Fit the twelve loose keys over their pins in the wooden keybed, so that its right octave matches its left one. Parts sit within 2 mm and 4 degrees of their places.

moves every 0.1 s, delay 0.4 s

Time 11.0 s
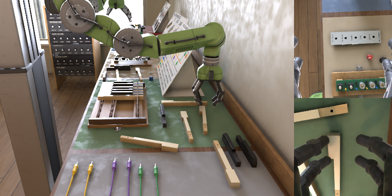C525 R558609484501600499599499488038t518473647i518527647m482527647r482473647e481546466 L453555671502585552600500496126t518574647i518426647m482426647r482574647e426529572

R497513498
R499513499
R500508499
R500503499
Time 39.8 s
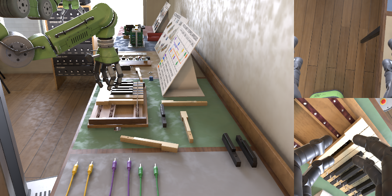C525 R466593485500600501417500556029t519478647i518522647m482522647r482478646e403547447 L386555662493585552599500512126t518574647i518426647m482426647r482574647e375530560

R542500465500464499500
R537500460500463499500
R530500455500463499500
R525499451500462499500
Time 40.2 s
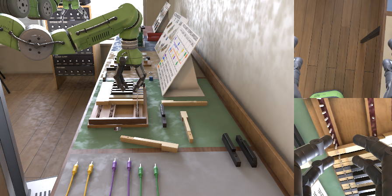C525 R488593476500600501401500510029t519478647i518522647m482522647r482478646e417543451 L386555662493585552599500512126t518574647i518426647m482426647r482574647e375530560

R518499447499462499500
R512499446499462499500e508488486 Le500501500
R505500446499463499500
R501502446500463499500
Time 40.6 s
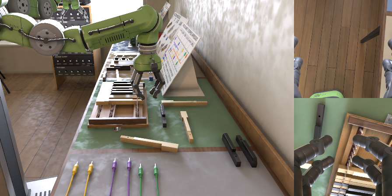C525 R502593458499600501409500458029t519478647i518522647m482522647r482478646e426538448 L386555662493585552599500512126t518574647i518426647m482426647r482574647e374530560

R496515451500466500500
R495526458499471500500
R495532473499481500500
R497529487499491499500
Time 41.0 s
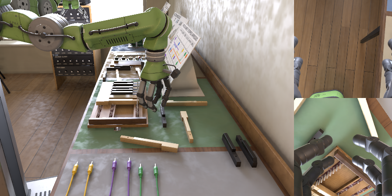C525 R505594436499600501444500417029t519478647i518522647m482522647r482478646e428534442 L386555662493585552599500512126t518574647i518426647m482426647r482574647e374530560

R499518496499497499500
hold
hold
hold
